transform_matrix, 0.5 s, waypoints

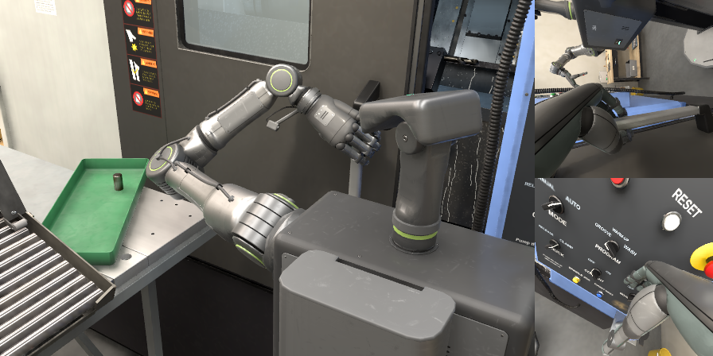R 339 -363 1290, 0 0 -100, 100 0 0, 114, tips 18 -13 147, 25 124 148, 5 125 149, -15 125 145, -33 123 122. L 496 283 1176, 60 -45 -67, 60 80 1, 2, tips 20 -43 146, 25 -69 147, 5 -56 145, -15 -67 145, -33 -69 130. Camera -669 -224 1754, 75 49 -45, 55 -84 0
right matrix: 0.000 1.000 -0.003 0.339 1.000 0.000 -0.004 -0.363 -0.004 -0.003 -1.000 1.290; gripper: 0.114; thumb: 0.018 -0.013 0.147; index: 0.025 0.124 0.148; middle: 0.005 0.125 0.149; ring: -0.015 0.125 0.145; little: -0.033 0.123 0.122
left matrix: -0.526 0.604 0.599 0.496 0.407 0.797 -0.446 0.283 -0.747 0.010 -0.665 1.176; gripper: 0.002; thumb: 0.020 -0.043 0.146; index: 0.025 -0.069 0.147; middle: 0.005 -0.056 0.145; ring: -0.015 -0.067 0.145; little: -0.033 -0.069 0.130

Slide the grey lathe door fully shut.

right matrix: 0.000 1.000 -0.001 0.338 1.000 0.000 0.000 -0.365 0.000 -0.001 -1.000 1.290
left matrix: -0.536 0.602 0.592 0.492 0.401 0.799 -0.448 0.198 -0.743 -0.002 -0.669 1.178; gripper: 0.000; thumb: 0.022 -0.076 0.131; index: 0.024 -0.058 0.143; little: -0.033 -0.068 0.129
